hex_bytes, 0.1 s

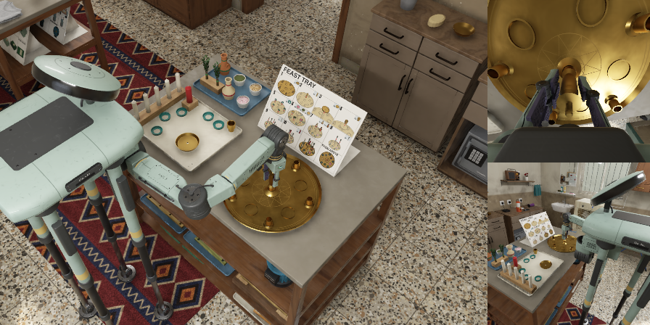R 118 1496 1134, 0 100 1, 51 1 -86, 34. Base. Camera 2377, 0 78 63, 100 -1 0

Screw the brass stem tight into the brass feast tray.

800800800800800800E27800800800
